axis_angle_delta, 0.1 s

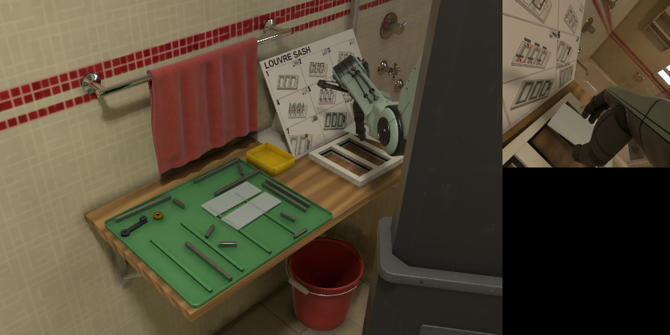R 692 107 79, 1 -12 -99, 84 -53 7, 54, tips 19 18 149, 31 92 150, 9 92 150, -13 51 67. Base. Camera -695 205 832, 82 15 -55, 18 -98 0

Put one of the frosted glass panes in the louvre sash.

position: 2.6 -2.5 -0.1; rotation: -0.12 -0.13 -0.98 5.2; gripper: 4.0; thumb: 0.0 0.9 -0.1; index: -0.1 -0.4 -0.1; middle: 0.0 -0.4 -0.1; ring: 0.0 -0.1 0.1
base: 0.0 0.0 0.0
